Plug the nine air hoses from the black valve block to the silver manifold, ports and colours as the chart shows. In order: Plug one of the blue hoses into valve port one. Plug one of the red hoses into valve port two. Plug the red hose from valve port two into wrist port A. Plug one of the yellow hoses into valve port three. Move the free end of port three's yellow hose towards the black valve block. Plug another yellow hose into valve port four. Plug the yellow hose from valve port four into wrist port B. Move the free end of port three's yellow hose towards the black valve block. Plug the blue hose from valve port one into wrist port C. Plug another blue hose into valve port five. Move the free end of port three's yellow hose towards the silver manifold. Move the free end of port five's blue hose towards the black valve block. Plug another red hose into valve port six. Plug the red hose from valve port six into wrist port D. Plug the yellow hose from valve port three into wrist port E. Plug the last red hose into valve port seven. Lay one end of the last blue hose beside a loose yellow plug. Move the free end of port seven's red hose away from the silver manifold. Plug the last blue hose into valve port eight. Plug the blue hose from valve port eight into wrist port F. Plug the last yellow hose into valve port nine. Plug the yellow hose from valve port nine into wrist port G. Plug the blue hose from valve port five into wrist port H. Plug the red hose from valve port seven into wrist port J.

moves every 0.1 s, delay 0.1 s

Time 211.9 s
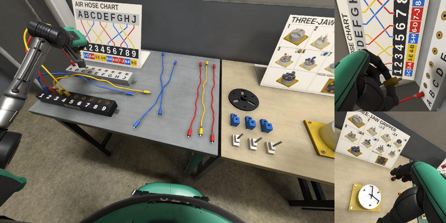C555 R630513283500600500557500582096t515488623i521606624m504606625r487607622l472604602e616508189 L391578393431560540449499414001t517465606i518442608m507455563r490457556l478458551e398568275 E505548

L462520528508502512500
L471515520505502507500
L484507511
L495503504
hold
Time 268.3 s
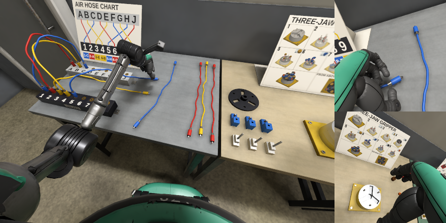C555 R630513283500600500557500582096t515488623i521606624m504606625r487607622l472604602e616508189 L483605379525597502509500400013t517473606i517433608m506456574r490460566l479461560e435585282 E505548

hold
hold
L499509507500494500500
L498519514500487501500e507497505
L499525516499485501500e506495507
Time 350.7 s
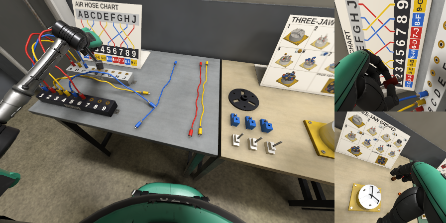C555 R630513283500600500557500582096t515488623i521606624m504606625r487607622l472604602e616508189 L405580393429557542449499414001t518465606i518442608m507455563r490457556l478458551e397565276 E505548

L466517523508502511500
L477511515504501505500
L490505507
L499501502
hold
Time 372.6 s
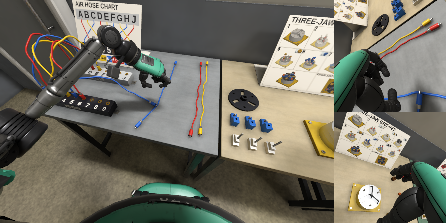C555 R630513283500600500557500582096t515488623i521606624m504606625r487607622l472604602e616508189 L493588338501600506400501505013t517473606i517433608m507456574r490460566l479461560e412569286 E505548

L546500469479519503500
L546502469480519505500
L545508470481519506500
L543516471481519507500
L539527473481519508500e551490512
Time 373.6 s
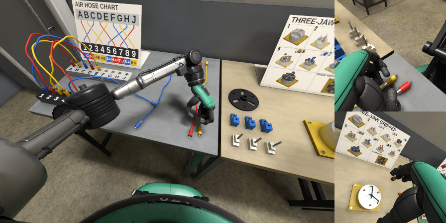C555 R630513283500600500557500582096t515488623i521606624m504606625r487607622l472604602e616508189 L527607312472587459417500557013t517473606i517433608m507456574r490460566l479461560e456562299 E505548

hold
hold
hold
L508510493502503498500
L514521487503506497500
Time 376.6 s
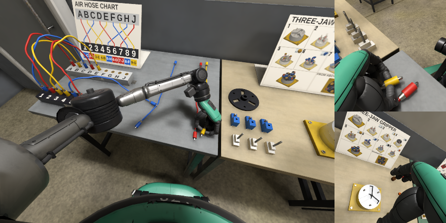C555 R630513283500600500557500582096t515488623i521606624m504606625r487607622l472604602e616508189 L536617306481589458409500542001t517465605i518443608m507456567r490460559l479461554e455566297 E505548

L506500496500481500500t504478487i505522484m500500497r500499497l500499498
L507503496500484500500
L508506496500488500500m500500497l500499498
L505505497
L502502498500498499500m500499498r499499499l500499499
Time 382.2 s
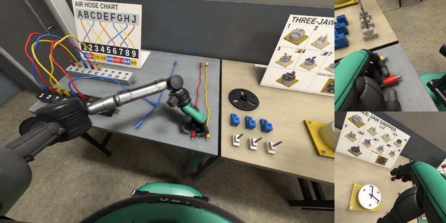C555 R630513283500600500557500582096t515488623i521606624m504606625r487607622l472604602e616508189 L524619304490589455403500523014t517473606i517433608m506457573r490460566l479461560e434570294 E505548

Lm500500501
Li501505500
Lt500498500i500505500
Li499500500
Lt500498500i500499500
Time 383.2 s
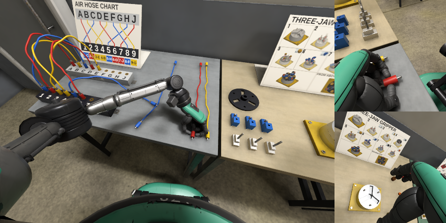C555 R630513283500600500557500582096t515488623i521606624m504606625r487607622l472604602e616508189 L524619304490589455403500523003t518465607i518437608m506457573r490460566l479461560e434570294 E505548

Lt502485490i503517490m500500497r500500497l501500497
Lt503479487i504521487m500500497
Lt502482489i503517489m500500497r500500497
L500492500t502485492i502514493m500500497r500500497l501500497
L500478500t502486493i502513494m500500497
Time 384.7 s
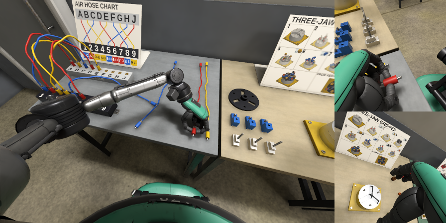C555 R630513283500600500557500582096t515488623i521606624m504606625r487607622l472604602e616508189 L524612304489589455403500523002t518464605i518440607m506455562r490458556l478459551e433568296 E505548

L494462496503498499500
L490437492505497499500e477476507
L487432489507497499500i502509495r500499499l500499500e475472507
L485439488507498499500t502488494i503511493
L480446487507499498500t502486493i503513492r500499500
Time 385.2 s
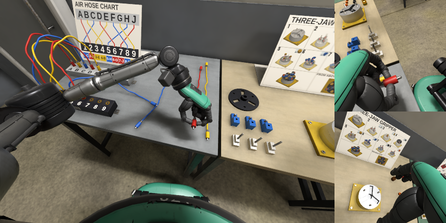C555 R630513283500600500557500582096t515488623i521606624m504606625r487607622l472604602e616508189 L519587301493593463402500519001t518464605i519440607m506455562r490458556l478458551e423558298 E505548

L474450486507501498500t502484491i502515491
L466455484508505498500t503482489i501517489
L460459483509508498500t504480488i500519487
L455465482509511498500
L452471483509512498500t504480488e464483482
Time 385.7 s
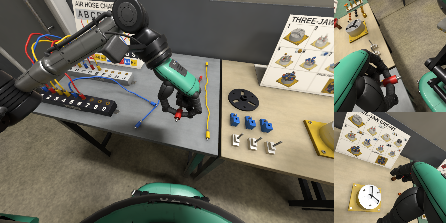C555 R630513283500600500557500582096t515488623i521606624m504606625r487607622l472604602e616508189 L500563292494598481405501530001t518463605i518441607m506455562r490457556l478458551e408550294 E505548

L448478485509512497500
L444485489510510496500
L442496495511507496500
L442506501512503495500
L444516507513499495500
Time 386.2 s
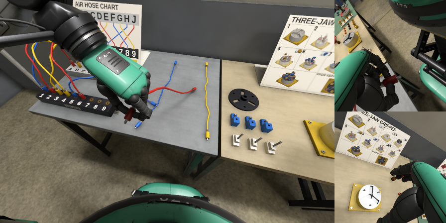C555 R630513283499600500557500582096t515488623i521606624m504606625r487607622l472604602e616508189 L472560290501600501409501540001t518463605i518441607m506455562r490457556l478458551e384543272 E505548

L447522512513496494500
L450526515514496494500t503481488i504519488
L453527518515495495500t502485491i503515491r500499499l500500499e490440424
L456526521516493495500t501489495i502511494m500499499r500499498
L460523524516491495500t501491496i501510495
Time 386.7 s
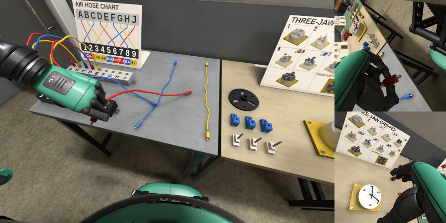C554 R630513283499600500557500582096t515488623i521606624m504606625r487607622l472604602e616508189 L449573300509596527405500531001t518464605i518440607m506454562r490456555l478458550e373518233 E505548

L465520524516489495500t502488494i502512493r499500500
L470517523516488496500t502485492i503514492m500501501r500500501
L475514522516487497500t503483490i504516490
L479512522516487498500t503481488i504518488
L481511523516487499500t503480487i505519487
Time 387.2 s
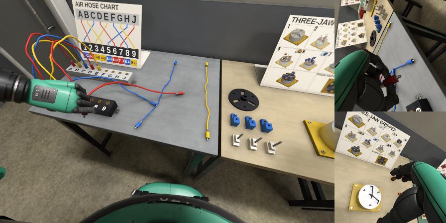C555 R630513283500600500557500582096t515488623i521606624m504606625r487607622l472604602e616508189 L436580311507586551401500512001t519464605i518441607m506455562r490456556l478458550e376512220 E505548

L481510524516487500500
L482510524516486500500t502480489i504519488l501500501
L483509524516486500500
L483508525516487501500
L483506527516487502500
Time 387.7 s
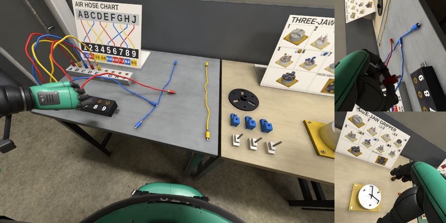C555 R630513283500600500557500582096t515488623i521606624m504606625r487607622l472604602e616508189 L425584324491568572401500489000t518463605i519440607m506455562r490456556l478458551e376514219 E505548

L483503529515487502500
L483503531515487503500
L484510535514488503500e494509528
L486519535512490503500
L490526529507494502500
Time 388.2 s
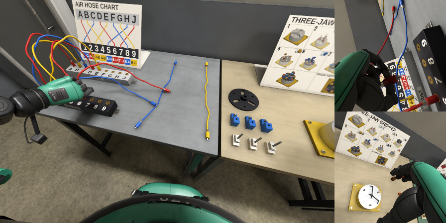C555 R630513283500600500557500582096t515488623i521606624m504606625r487607622l472604602e616508189 L415589342471547583406499467000t517463605i519440607m506455562r490456556l478458551e373519230 E505548

L494525519504497501500
L498516509
Lt504481488
Lt503485492i503516491r500500499l500500499
Lt503489495i502512494m500499499r500500498l500499499
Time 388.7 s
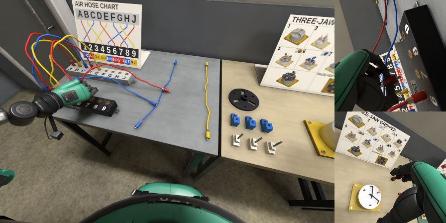C555 R630513283500600500557500582096t515488623i521606624m504606625r487607622l472604602e616508189 L414595345469545584406500466001t518463605i519440607m506455562r490456556l478458551e373524236 E505548

L501500500t502493497i502509496r500500499
Li502509495
Lt501492496l500501501
hold
Lm500501501r500500501
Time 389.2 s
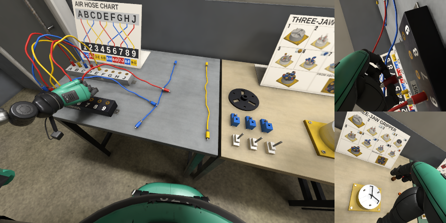C555 R630513283500600500557500582096t515488623i521606624m504606625r487607622l472604602e616508189 L414595345469545584406500466002t518464606i519440607m506454561r490456555l478458550e373524236 E505548

hold
hold
Le499506495
hold
Le499510494
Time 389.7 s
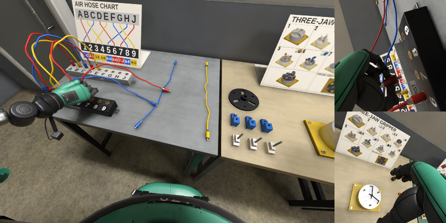C555 R630513283500600500557500582096t515488623i521606624m504606625r487607622l472604602e616508189 L414595345469545584406500466002t518464606i519440607m506455562r490456556l478458551e372526235 E505548

Le499510493
hold
Le499509495
Le499510494
Le499510494
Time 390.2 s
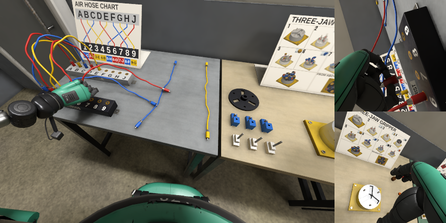C555 R630513283500600500557500582096t515488623i521606624m504606625r487607622l472604602e616508189 L414595345469545584406500465002t518465606i519440607m506455562r490456556l478458551e372531232 E505548

Le499509495
Re501502501 L499499500e501509494
Re499498498 Le501509494
Le501508495
hold
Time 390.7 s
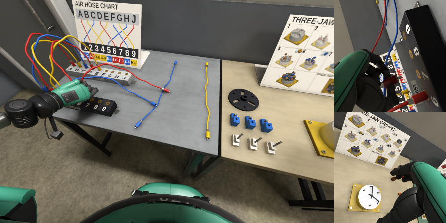C555 R630513283500600500557500582096t515488623i521606624m504606625r487607622l472604602e616507189 L414595345469546584406500465002t518465606i519440607m506455562r490456556l478458551e373535229 E505548

hold
hold
hold
hold
hold
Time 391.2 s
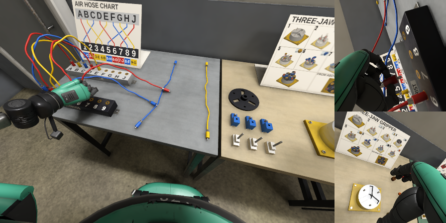C555 R630512283500600500557500582096t515488623i521606624m504606625r487607622l472604602e616507189 L414595345469546583406500466002t518465606i519440607m506455562r490456556l478458551e373535229 E505548

hold
hold
hold
hold
hold
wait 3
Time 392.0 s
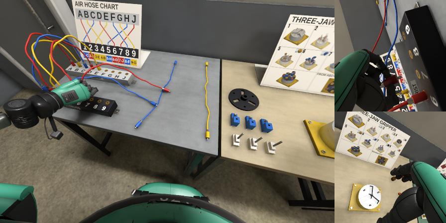C555 R630513283500600500557500582096t515488623i521606624m504606625r487607622l472604602e616507189 L414595345469546583406500465002t518465606i519441607m506455562r490456556l478458551e373535229 E505548

hold
hold
hold
hold
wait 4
Lt502491495i501508496l501500500
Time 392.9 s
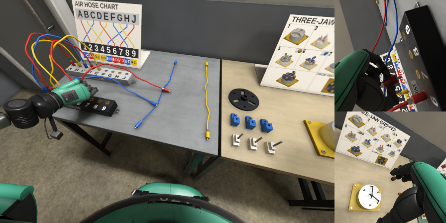C555 R630513283500600500557500582096t515488623i521606624m504606625r487607622l472604602e616507189 L414595345469546583406500465002t518465606i519441607m506455562r490456556l478458551e373535229 E505548

hold
hold
hold
hold
hold
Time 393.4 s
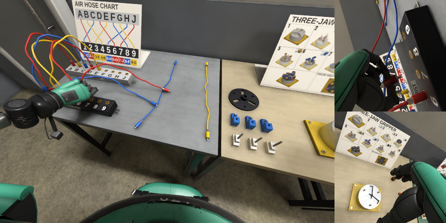C555 R630512283500600500557500582096t515488623i521606624m504606625r487607622l472604602e616507189 L414595345469546583406500465002t518465605i518441607m506455562r490456556l478458551e373535229 E505548

hold
hold
hold
hold
hold
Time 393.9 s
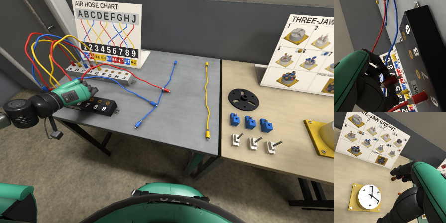C555 R630512283500600500557500582096t515488623i521606624m504606625r487607622l472604602e616507189 L414595345469546583406500465002t519465605i518440607m506455562r490456556l478458551e373535229 E505548

hold
hold
hold
hold
hold
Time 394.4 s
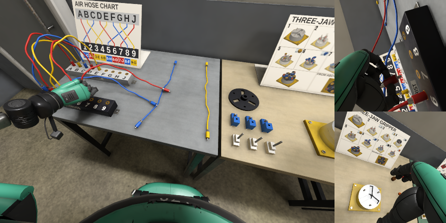C555 R630512283500600500557500582096t515488623i521606624m504606625r487607622l472604602e616507189 L414595345469546583406500465002t519465605i518440607m506455562r490456556l478458551e373535229 E505548

hold
hold
hold
hold
hold
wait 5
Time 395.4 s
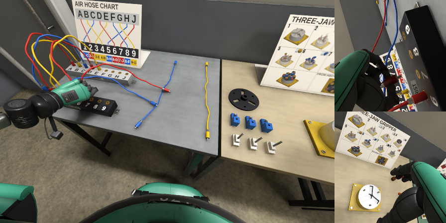C555 R630512283500600500557500582096t515488623i521606624m504606625r487607622l472604602e616507189 L414595345469546583406500465002t519465605i518440607m506455562r490456556l478458551e373535229 E505548

hold
hold
hold
hold
hold
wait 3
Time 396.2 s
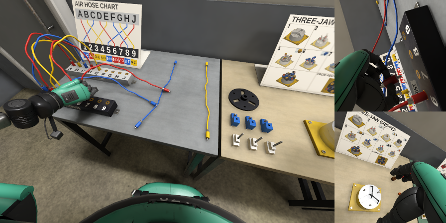C555 R630512283500600500557500582096t515488623i521606624m504606625r487607622l472604602e616507189 L414595345469546583406500465002t519464605i518440607m506455562r490456556l478458551e373535229 E505548

hold
hold
hold
hold
hold
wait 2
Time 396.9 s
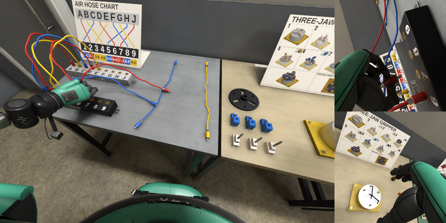C555 R630512283500600500557500582096t515488623i521606624m504606625r487607622l472604602e616507189 L414595345469546583406500465002t519464605i518440607m506455562r490456556l478458551e373535229 E505548

hold
hold
hold
hold
Lt500491496
hold
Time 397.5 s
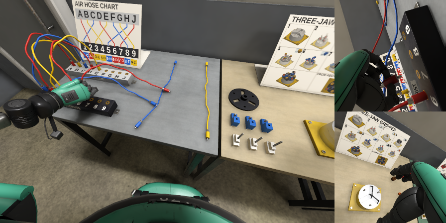C555 R630512283500600500557500582096t515488623i521606624m504606625r487607622l472604602e616507189 L414595345469546583406500465002t519464605i518440607m506455562r490456556l478458551e373535229 E505548

hold
hold
hold
hold
hold
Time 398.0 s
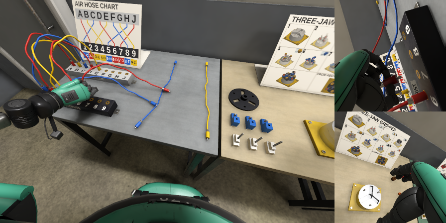C555 R630512283500600500557500582096t515488623i521606624m504606625r487607622l472604602e616507189 L414595345469546583406500465002t517464605i518440607m506455562r490456556l478458551e373535229 E505548

hold
hold
hold
hold
hold
hold
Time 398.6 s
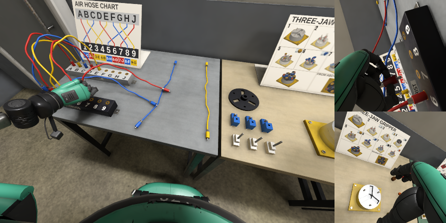C555 R630512283500600500557500582096t515488623i521606624m504606625r487607622l472604602e616507189 L414595345469546583406500465002t517464605i518440607m506455562r490456556l478458551e373535229 E505548

hold
L498501500505500501500
L496503500511500502500
L496505500512499502500t502490495i502510494e505527487
L499505500511499501500t502487494i502513493e501507500
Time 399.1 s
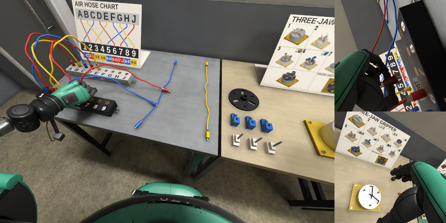C555 R630512283500600500557500582096t515488623i521606624m504606625r487607622l472604602e616507189 L413596345468536588406502465001t517464605i518440607m506455562r490456556l478458551e374544225 E505548

L499504500510500501500t502489495i502511494e498493509
L500505501508501501500t502492496i502509495e497490512
L500509500505501501500e497488517
L500510500503500500500
L501506500502500500500t501491496
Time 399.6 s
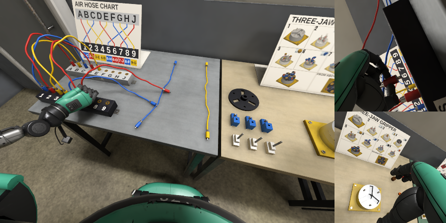C555 R630513283500600500557500582096t515488623i521606624m504606625r487607622l472604602e616507189 L412599345468525591406505466002t518465605i519441607m506455562r490456556l478458551e373539231 E505548

L500501500
hold
hold
L500500500
hold
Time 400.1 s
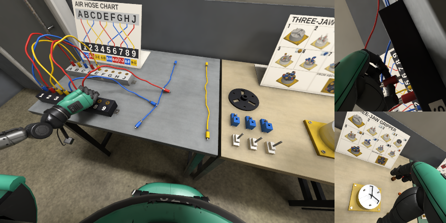C555 R630513283500600500557500582096t515488623i521606624m504606625r487607622l472604602e616507189 L412599345468524592406505466002t518465605i519441607m506455562r490456556l478458551e373539232 E505548

hold
hold
hold
hold
hold
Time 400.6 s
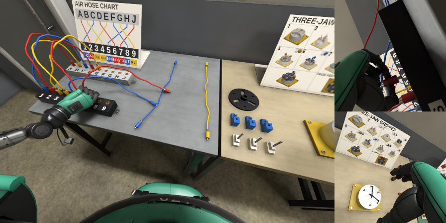C555 R630513283500600500557500582096t515488623i521606624m504606625r487607622l472604602e616507189 L412599345468524592406505466002t518465605i519441607m506455562r490456556l478458551e373539232 E505548

hold
L499503501501500495500
L499507502502499492500
L500508501502500493500
L500507501
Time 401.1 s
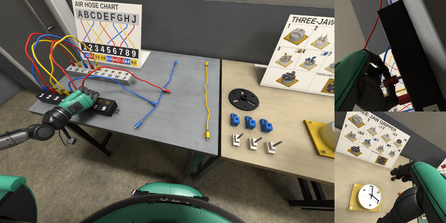C555 R630513283500600500557500582096t515488623i521606624m504606625r487607622l472604602e616507189 L412601346469524592407513466002t518465605i519441607m506455562r490456556l478458551e373538236 E505548

L500505500
Le499495508
L500503498t503489494i502511494
L500503498t503486493i502513493
L500503498t503484491i503515491
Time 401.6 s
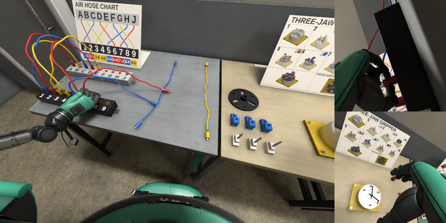C554 R630513283500600500557500582096t515488623i521606624m504606625r487607622l472604602e616507189 L412603346470524592407513466001t517464605i518441607m506455562r490456556l478458551e373536239 E505548

L500503497t503482490i503516490
Lt504480488i504518488
Li504519487
hold
hold
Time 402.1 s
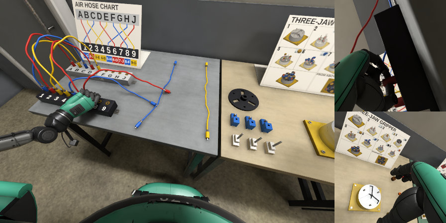C555 R630513283500600500557500582096t515488623i521606624m504606625r487607622l472604602e615507189 L412603345470524592407513466001t517463605i519440607m506455562r490456556l478458551e373536239 E505548

hold
hold
hold
hold
L499505499
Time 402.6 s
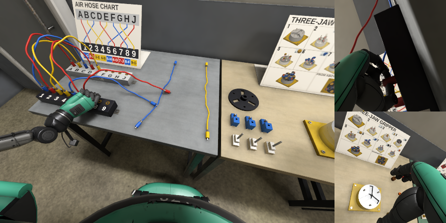C554 R630513283500600500557500582096t515488623i521606624m504606625r487607622l472604602e615507189 L412603345470524592407513466000t517463605i519440607m506455562r490456556l478458551e373536239 E505548

L499509499
L498511499
L497512500
L496512500
L496512499
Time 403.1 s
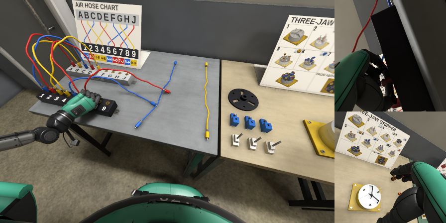C554 R630513283499600501557500582096t515488623i521606624m504606625r487607622l472604602e615508190 L412605346470524592407514466000t515463604i519440607m506455562r490456556l478458551e372536242 E505548

L495512498
L495510499
L495509498
hold
L495509498
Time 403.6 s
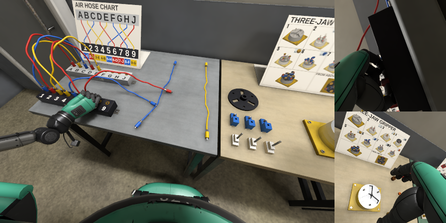C554 R630513283499600501557500582096t515488623i521606624m504606625r487607622l472604602e615507190 L412605346470523592407514466000t516462604i519440606m506455562r490456556l478458551e372536242 E505548

hold
hold
hold
hold
hold
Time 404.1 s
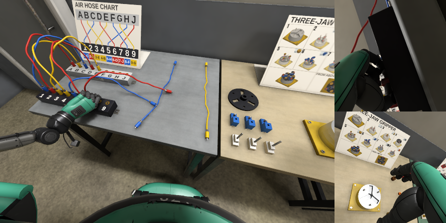C554 R630513283499600500557500582096t515488623i521606624m504606625r487607622l472604602e615507190 L412605346470523593407514466000t516462604i519440606m506455562r490456556l478458551e372536242 E505548

L498505499
L500501499
L501498499
L500497499
Lt504481488i504520488
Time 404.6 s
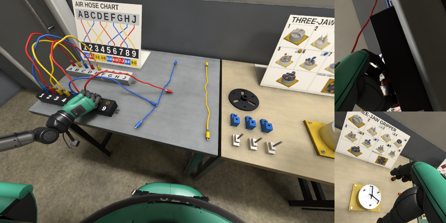C555 R630513283500600500557500582096t515488623i521606624m504606625r487607622l472604602e616507189 L413604345470525592407513466000t517463605i519440607m506455562r490456556l478458551e373536240 E505548

hold
hold
hold
L500500499t502485491i503515491
Lt501495497i501506497
L501501499t500501500i499500500
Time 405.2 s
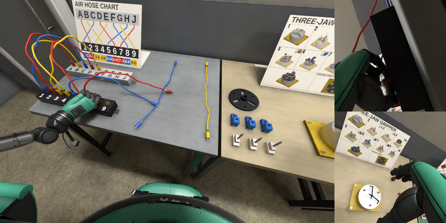C555 R630513283500600500557500582096t515488623i521606624m504606625r487607622l472604602e616507189 L412604345470524592407513466001t517463605i519440607m506455562r490456556l478458551e373536240 E505548

Lt500501500i499499500
Lt500502501i500499500
L500500499t501502500i500498499
L503498493t500506501i499495499m500501502r500501501l500501501e498498495
L505494486t500507502i499494500m500501506r500500503e498497488
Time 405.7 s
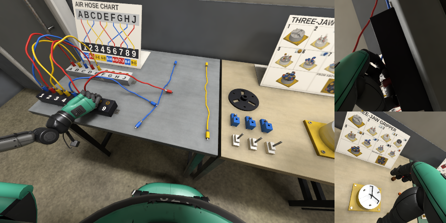C555 R630513283500600500557500582096t515488623i521606624m504606625r487607622l472604602e616507189 L413604344470524592407513466007t517467606i518436607m506455563r490457556l478458551e373536239 E505548

L506491482t500506501i499496501m500502507r500501504l501502505e498495482
L505487483i500499501m500501507r500504505l501501504e499495481
L505484486m500500506r500502506e499494481
L505483487r500500503l501502503e500493481
Re499499499 L505483488m500499503r500499503l500501503e501491483
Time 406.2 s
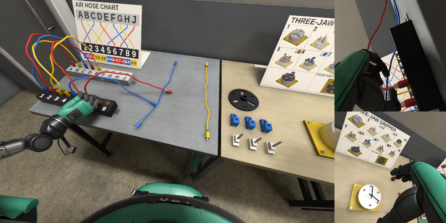C554 R630513283500600500557500582096t515488623i521606624m504606625r487607622l472604602e616508189 L416598337469524592407513466014t517473607i517433608m506457573r490459563l479461556e372533230 E505548

L505482490499500500500r500500502
L508483499494500499500
L513479509489500497500r500501501l500500501
L517479513486500496500
L518481512486501497500
